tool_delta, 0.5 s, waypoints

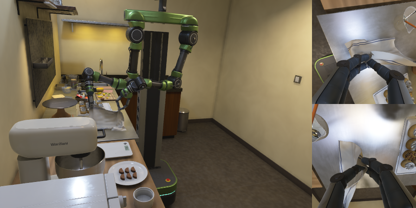R -444 554 1539, 7 100 5, -34 -2 94, 0, tips 0 -7 145, 12 2 147, -12 2 147. L -218 553 1509, -28 93 -22, -96 -27 8, 0, tips 0 15 144, 12 3 145, -12 2 146. Camera 1606, 2 31 95, 100 -7 0

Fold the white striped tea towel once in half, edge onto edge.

R451563574491490499500t500519490i500483491m500484491 L405460540480525501500t500485494i500511493m500512493
